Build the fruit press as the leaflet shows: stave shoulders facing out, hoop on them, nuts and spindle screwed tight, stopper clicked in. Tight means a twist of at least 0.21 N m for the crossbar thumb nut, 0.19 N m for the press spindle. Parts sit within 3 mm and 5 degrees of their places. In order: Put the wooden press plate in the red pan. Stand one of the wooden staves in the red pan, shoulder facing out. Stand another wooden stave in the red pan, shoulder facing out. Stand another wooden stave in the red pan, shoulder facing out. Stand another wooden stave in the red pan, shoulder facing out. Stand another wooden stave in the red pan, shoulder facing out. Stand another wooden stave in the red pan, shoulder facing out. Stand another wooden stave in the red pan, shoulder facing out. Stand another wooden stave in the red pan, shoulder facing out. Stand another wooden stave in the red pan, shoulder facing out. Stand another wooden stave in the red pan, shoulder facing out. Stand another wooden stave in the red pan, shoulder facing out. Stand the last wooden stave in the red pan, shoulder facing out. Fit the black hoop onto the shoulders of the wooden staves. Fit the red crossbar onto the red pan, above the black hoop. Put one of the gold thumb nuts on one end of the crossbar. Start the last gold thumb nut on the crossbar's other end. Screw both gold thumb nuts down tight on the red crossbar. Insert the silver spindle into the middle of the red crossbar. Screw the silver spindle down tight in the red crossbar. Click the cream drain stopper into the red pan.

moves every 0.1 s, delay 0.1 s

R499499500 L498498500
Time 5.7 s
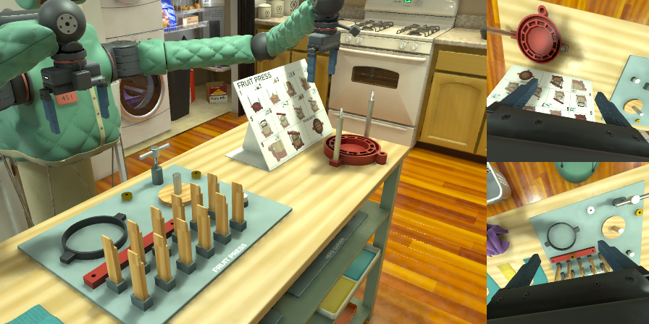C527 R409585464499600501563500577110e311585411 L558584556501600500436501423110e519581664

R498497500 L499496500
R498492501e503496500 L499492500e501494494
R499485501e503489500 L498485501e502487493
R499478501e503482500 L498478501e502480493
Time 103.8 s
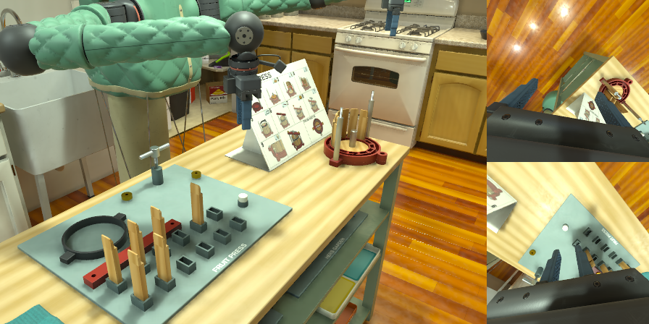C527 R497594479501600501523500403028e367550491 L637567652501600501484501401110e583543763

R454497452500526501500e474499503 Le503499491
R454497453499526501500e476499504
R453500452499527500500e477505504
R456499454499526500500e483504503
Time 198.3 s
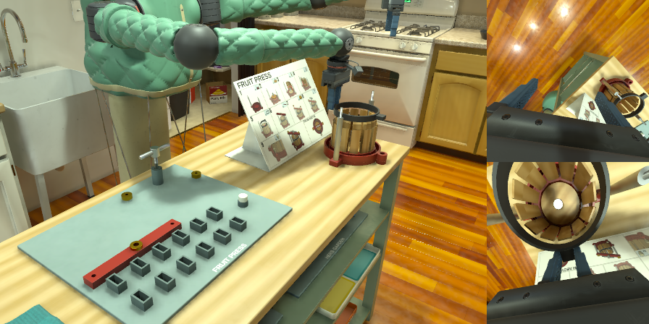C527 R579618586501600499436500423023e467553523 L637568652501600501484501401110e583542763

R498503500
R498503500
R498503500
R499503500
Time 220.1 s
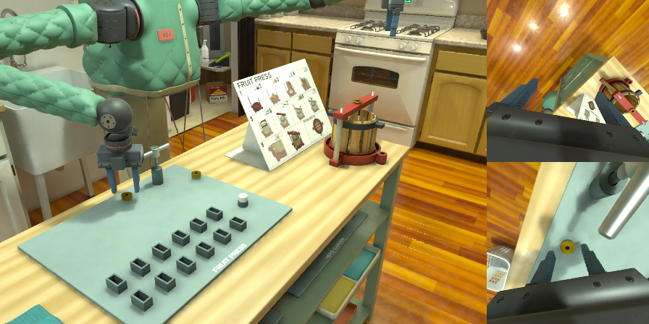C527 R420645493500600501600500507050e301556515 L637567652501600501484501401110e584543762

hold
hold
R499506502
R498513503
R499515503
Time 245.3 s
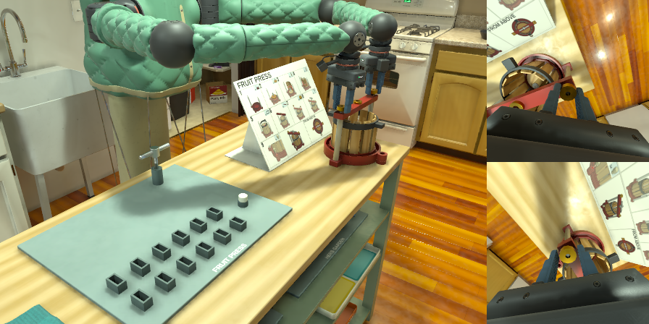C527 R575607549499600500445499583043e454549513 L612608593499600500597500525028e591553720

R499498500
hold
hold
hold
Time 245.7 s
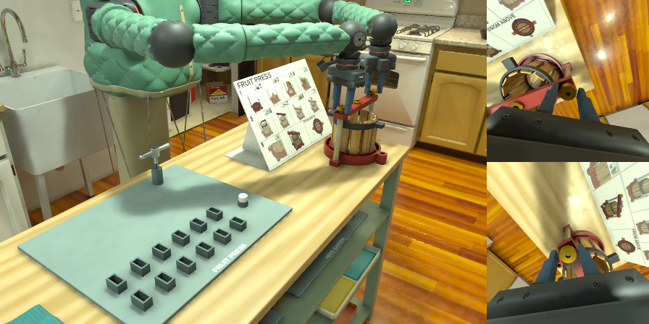C527 R575607549498600500445499583038e454549513 L612608593499600500597500525038e591553720

R498499500500490499500 L498499500500490500500
R499500500500468499500 L498499500500468500500
R499500500500450500500 L498498501500450500500e500504492
R499499501500445500500 L498498501500444499500
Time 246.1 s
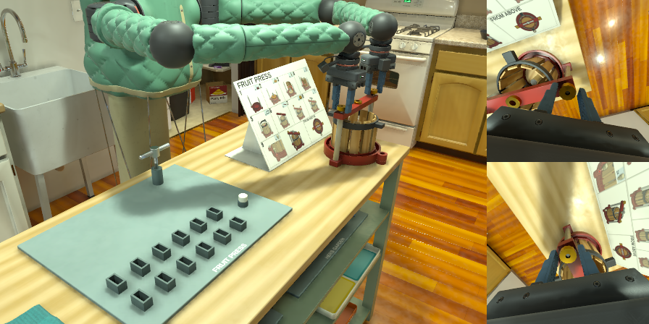C527 R576608549499600500423500563038e454550513 L612608594499600500585501552038e591554720

R499498501500444500500 L499498500500443499500e500502490
R498498500500443499500 L498499500500444500500
R498498499500443499500 L498498499500444500500
R498499499500442500500 L498498500500442500500e500504490
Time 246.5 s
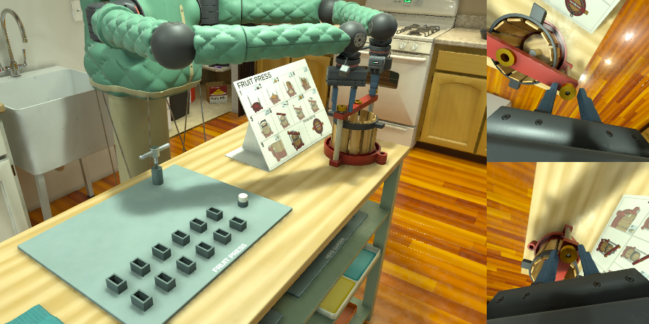C527 R577608550500600499401500488038e454551513 L613608594500600500521500598038e591554720

R499498500500442500500 L498498499500442500500
R499499501500442500500 L499497500500442500500e500501490
R499498500500443500500 L498499500500443500500
R498498500500443500500 L499497500500442499500
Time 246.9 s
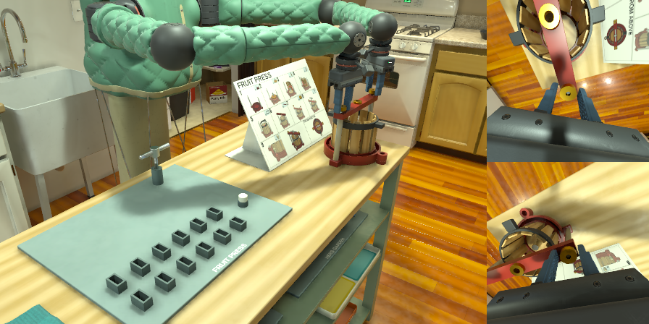C527 R577608551500600499442500418038e454551514 L612608595500600500442500581038e591553720

R498498500500443499500 L498499501500443500500e500504491
R498499500500443499500 L498498500500444500500
R499499500500444500500 L498497500500444500500
R499499500500444500500 L498498500500443500500e500504490
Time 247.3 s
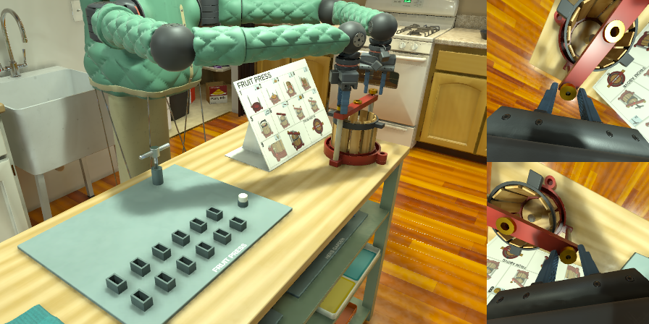C527 R577608552501600500520500402038e454551513 L612608595501600500401501513038e591554720

R499498500501443500500 L499498500500442500500
R498498500501442500500 L499498500500442500500
R498498500500442500500e508503505 L498499500500443500500e500503490
R498499500500443500500 L499498499500444499500
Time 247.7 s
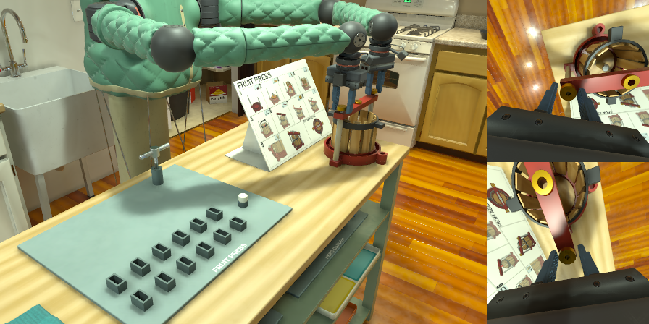C527 R576608552500600501585500448038e454552513 L611608595500600500423500436038e591554720

R498498500500443500500 L499497500500443499500
R498499500500443500500 L498499500500442500500e500505491
R499498500500443500500e508505505 L498498500499443500500
R499498500500442500500 L499498499499443500500
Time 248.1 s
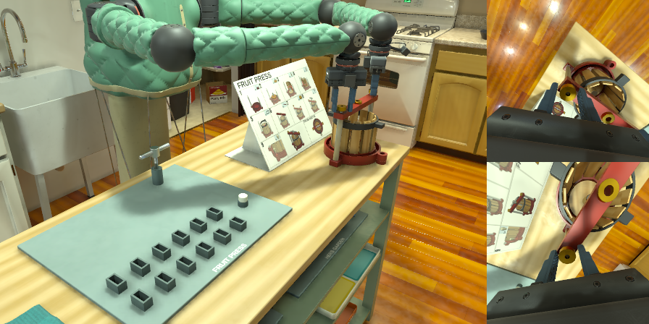C527 R575608552499600501596500527038e454552514 L611608594500600501495501400038e591554720

R499497500500443500500 L499498500500443500500
R497500501501443500500 L497500501500443500500
R498499500501442500500 L498497500500442500500e500505490
R498498500500443500500 L498498500500443500500
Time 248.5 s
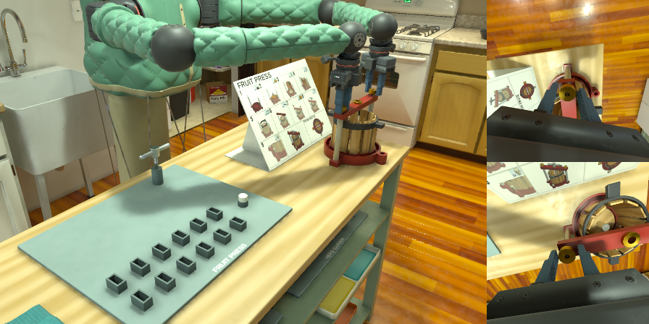C527 R574608551499600501546500589038e454552513 L611608594500600500569500428038e591554720

R499498500500453500500 L498498499500452500500
R499497500500475500500e507502505 L499498500500475499500
L499498500
hold
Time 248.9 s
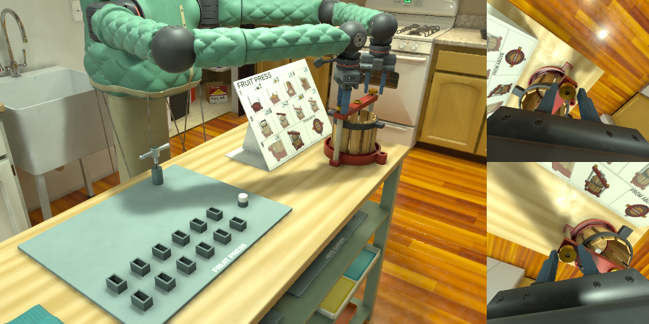C527 R575608550498600500493500600038e454552514 L612608593500600501597500474038e591555720

hold
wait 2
R498498500
R498498499
hold
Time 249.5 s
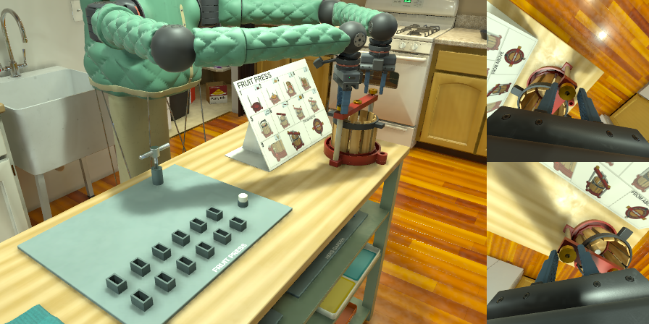C527 R575608550498600500494500600038e454552513 L612608593500600501596500473038e591555720

R498498500
hold
R498498500500500499462 L498498500500500500462
hold
hold
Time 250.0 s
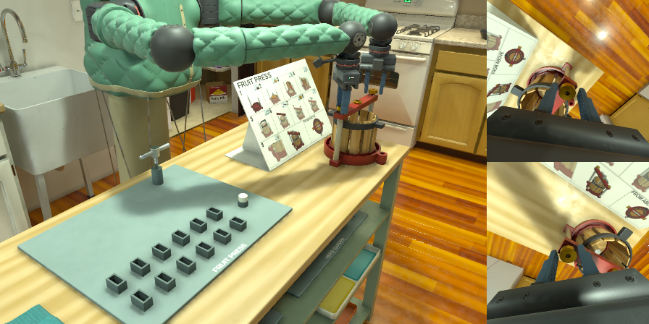C527 R575608550499600500494500600032e454552513 L612608593500600501596500473030e591555720

hold
R499499499500503500500 L499499500500502500500
R498499499500521500500 L499499500500520500500e500501491
R498499499500542500500e506503504 L499499500500542500500
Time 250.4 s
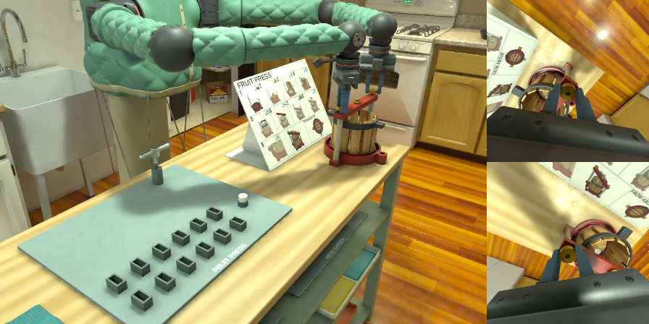C527 R574608550499600500504500600028e454552513 L611608593500600501593500464028e591554720

R498499499500555500500 L499499500500555500500
R498499499500557500500 L499498500500557500500
R499499499500557500500 L499498500500557500500
R499499499500559500500 L499498500500558500500e500503491
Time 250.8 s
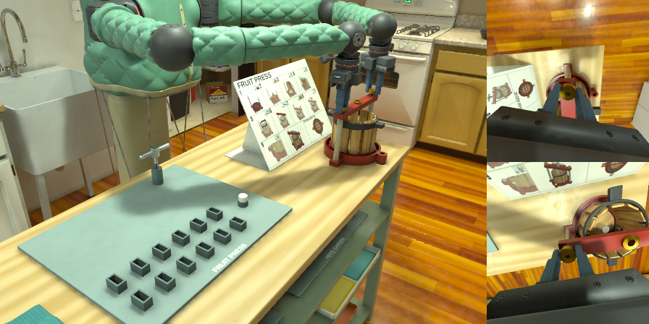C527 R574608551499600501574500567028e454552513 L611608594500600501539500408028e591555720

R499499500500559500500 L499498500500558500500
R499498500500558500500e508503505 L499498500500557500500
R499498499500557500500 L499498499500557500500
R499498499500559500500 L499498499500558500500
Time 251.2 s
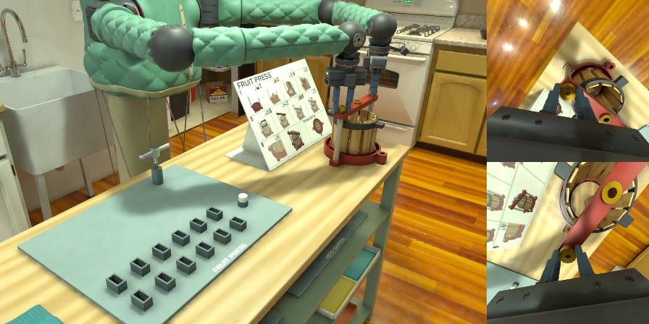C527 R575608552500600501600500491028e454552513 L611608595501600500459500409028e591554720

R499498499500558500500 L499498499500558500500e500502490
R499499499500558500500 L499498499500558500500
R499499499500558500500 L499498499500557500500
R499498499500559500500e508498505 L499498499500558500500e500502490
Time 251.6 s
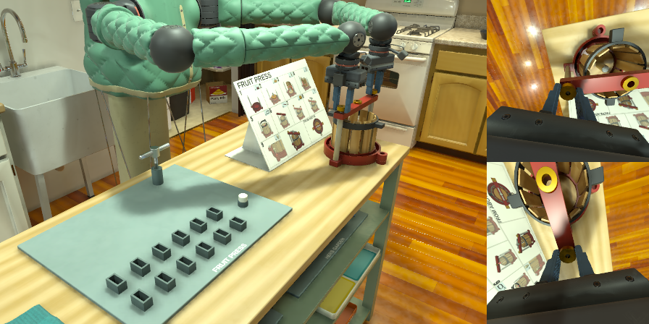C527 R576608552501600501561500421028e454552513 L611608595500600500405500468028e591554720

R499498499500558500500 L499498499500558499500
R499498499500558500500 L499498499500558499500
R499498499500559500500 L499498499500558500500e500502490
R499498499500559500500 L499498499500558500500
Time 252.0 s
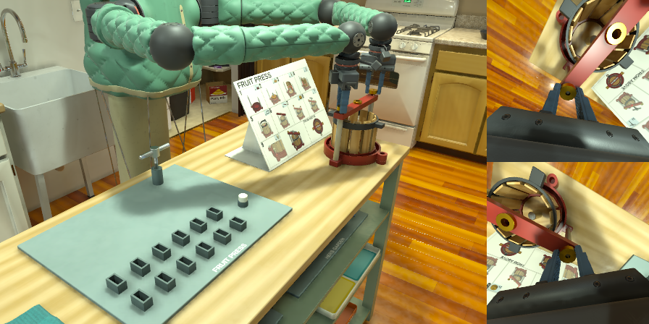C527 R577608552501600500484500401028e454551513 L612608595500600500412500547028e591554720

R499498499500558500500 L499498499500558499500
R499498499500558500500 L499498499500558499500e500502491
R499498499500559500500 L499498499500558500500
R499498499500558500500 L499498499500557500500
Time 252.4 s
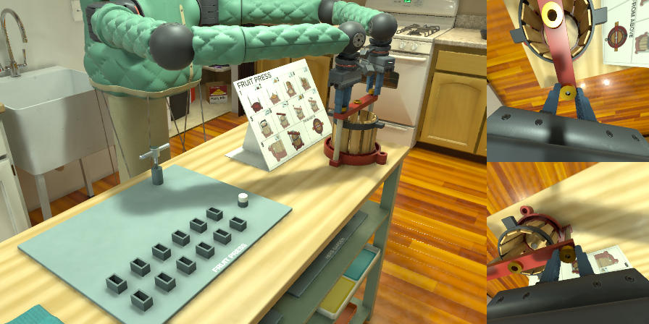C527 R577608550501600500417500445028e454551513 L613608595500600500475500597028e591554720

R499498499500558500500 L499498499500558500500e500502491
R499498499500558500500 L499498500500558500500
R499498499500558500500e508501505 L499498500500558500500
R499498499500557501500 L499497500500556500500
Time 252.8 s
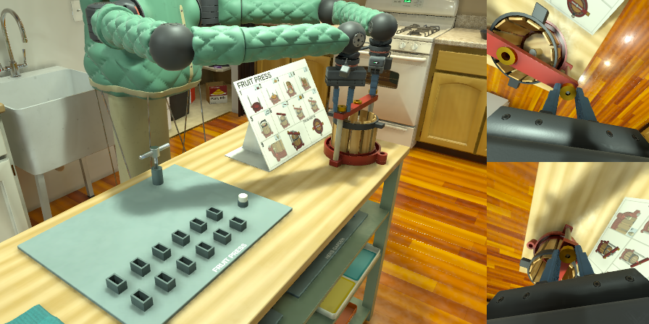C527 R576608550500600499403500524028e454551513 L613608594499600500555500584028e591554720

R499498499500558501500 L499497500500557500500e500501492
R499497499500556500500 L499497500500556500500
R499497499500537500500 L499497500500537500500
R499497499500516500500 L499497500500515500500
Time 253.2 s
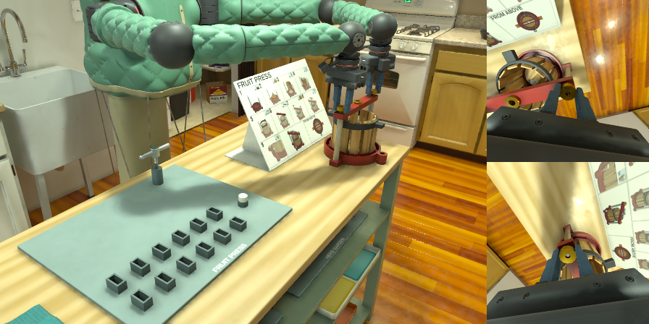C527 R575608549499600500442500582028e454550513 L612608593499600500596500527028e591554720

hold
hold
R498498500
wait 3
R498498500500500500515 L499497500500499500515
